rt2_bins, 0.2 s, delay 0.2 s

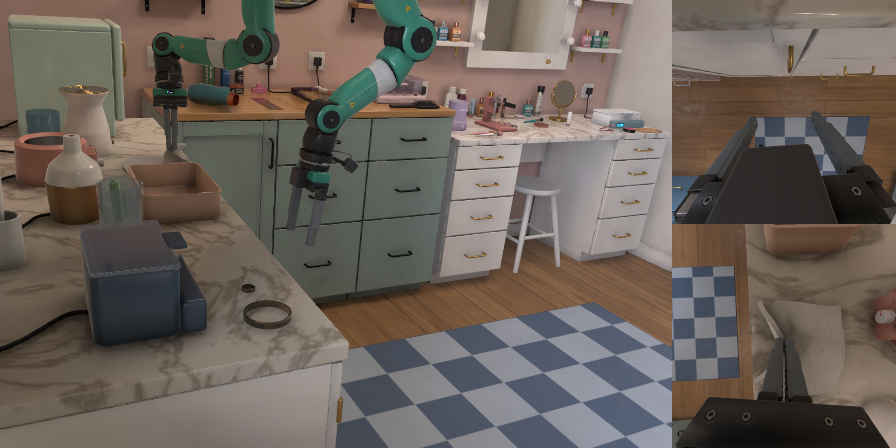R 173 -245 959, 8 37 -92, 98 -22 0, 2. L 34 199 875, 15 0 -99, 0 -100 0, 80. Base. Camera 602 1260 1349, -49 -80 -35, -86 50 7

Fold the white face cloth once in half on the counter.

0 145 122 121 127 128 123 255 128 128 128 128 128 128 0 128 128 128
